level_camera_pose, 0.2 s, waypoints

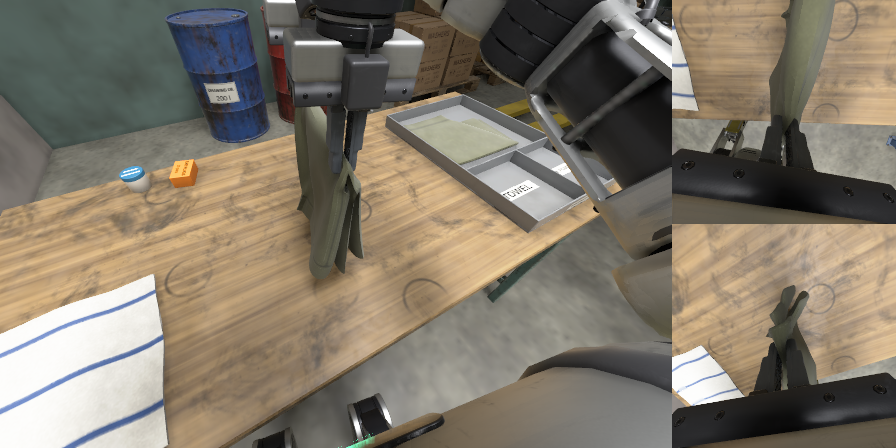R -47 174 442, -6 100 -2, 96 7 27, 8. L 8 174 253, -6 100 -2, 96 6 27, 7. Base. Head -17 49. Camera 467, 0 75 66, 100 0 0
R488544360494600498596507527008 L502543313494600498596506527007 B500500500 E500500

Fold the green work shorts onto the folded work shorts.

R489542361491600499598509517007 L499542313491600498598509518007
